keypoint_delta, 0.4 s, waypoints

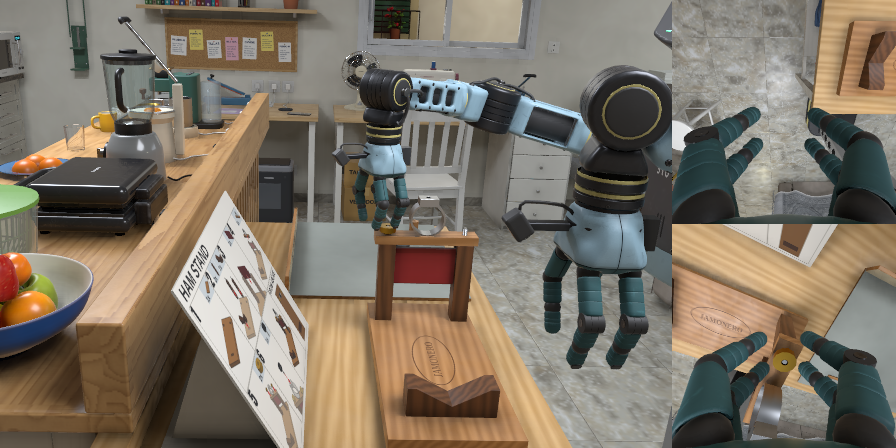R 86 344 1069, 0 100 0, -41 0 91, 32, tips 18 -24 131, 19 24 131, -19 24 131, -19 -24 132. L 248 292 549, 0 100 0, -2 0 100, 46, tips 19 31 131, 19 -31 131, -19 -31 131, -19 31 131. Base. Camera 573, 1 32 95, 100 -3 0

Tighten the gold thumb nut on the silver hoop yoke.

R513503505503501497499501505t500500500i500501501m500500500r500500500 L500500500500500495500500504t500500500i500500500m500500500 B500500500
